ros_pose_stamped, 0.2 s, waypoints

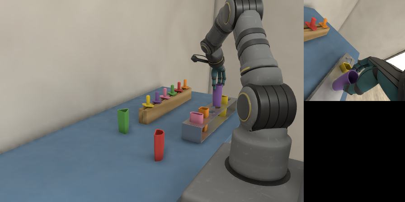R 325 -478 163, -1 0 -100, -15 -99 0, 37, tips 13 14 105, 20 63 105, 6 63 105. Base. Camera -25 620 452, 50 -81 -30, -85 -53 1
pose: {position: {x: 0.3250, y: -0.4782, z: 0.1634}, orientation: {x: 0.997, y: -0.075, z: -0.004, w: 0.001}}
gripper: {position: 0.0367}
thumb: {thumb_x: 0.0132, thumb_y: 0.0140, thumb_z: 0.1049}
index: {index_x: 0.0203, index_y: 0.0631, index_z: 0.1054}
middle: {middle_x: 0.0057, middle_y: 0.0634, middle_z: 0.1050}
base: {forward: 0.0000, left: 0.0000, turn_left: 0.000}

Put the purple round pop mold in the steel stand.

pose: {position: {x: 0.3250, y: -0.4782, z: 0.1434}, orientation: {x: 0.997, y: -0.071, z: -0.003, w: 0.000}}
gripper: {position: 0.0345}
thumb: {thumb_x: 0.0132, thumb_y: 0.0167, thumb_z: 0.1047}
index: {index_x: 0.0203, index_y: 0.0630, index_z: 0.1054}
middle: {middle_x: 0.0057, middle_y: 0.0613, middle_z: 0.1054}
base: {forward: 0.0006, left: 0.0001, turn_left: 0.000}
